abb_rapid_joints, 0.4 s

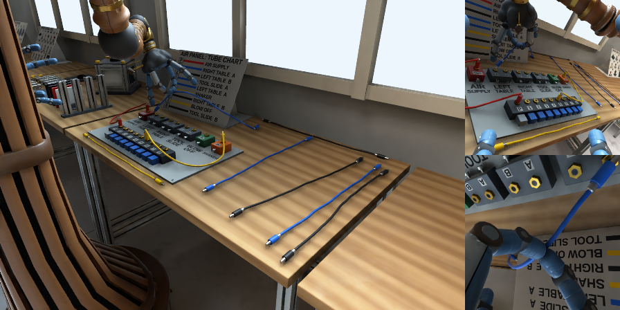R joints -41 21 -13 76 -20 -108 24, 523 113 144, 19 -41 -89, 91 42 0, 0, tips 0 -9 166, 115 0 177, 0 8 166, -116 0 177. L joints 13 -56 33 98 126 -90 33, 123 298 244, 84 -55 2, -19 -26 95, 195, tips 0 110 179, 110 0 179, 0 -109 179, -109 0 179. Torso joints 622. Camera -220 -1006 505, 63 64 -44, 72 -70 0
T_ROB_R: MoveAbsJ [-41.1,20.5,-13.0,75.9,-20.1,-108.0,23.8], vmax, fine, tool0;
T_ROB_R: g_MoveTo 0.0;
T_ROB_R: Set_thumb [0.0,-8.8,165.5];
T_ROB_R: Set_index [115.0,0.3,177.1];
T_ROB_R: Set_middle [0.0,8.3,166.0];
T_ROB_R: Set_ring [-115.6,0.1,176.7];
T_ROB_L: MoveAbsJ [13.1,-55.8,32.9,97.9,125.8,-89.7,33.5], vmax, fine, tool0;
T_ROB_L: g_MoveTo 195.4;
T_ROB_L: Set_thumb [0.0,109.8,178.6];
T_ROB_L: Set_index [110.1,0.0,178.6];
T_ROB_L: Set_middle [0.0,-109.4,179.4];
T_ROB_L: Set_ring [-109.3,0.0,179.3];
Set_torso [622.2];

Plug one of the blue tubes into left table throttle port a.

T_ROB_R: MoveAbsJ [-41.9,21.3,-13.7,75.0,-21.1,-109.1,24.5], vmax, fine, tool0;
T_ROB_R: Set_thumb [0.0,0.9,157.6];
T_ROB_R: Set_index [115.5,0.3,177.0];
T_ROB_R: Set_middle [-0.1,-5.6,155.1];
T_ROB_R: Set_ring [-116.5,0.1,176.6];
T_ROB_L: Set_thumb [0.0,110.3,178.7];
T_ROB_L: Set_index [110.2,0.0,178.5];
T_ROB_L: Set_middle [0.0,-109.8,179.2];
T_ROB_L: Set_ring [-109.9,0.0,179.5];
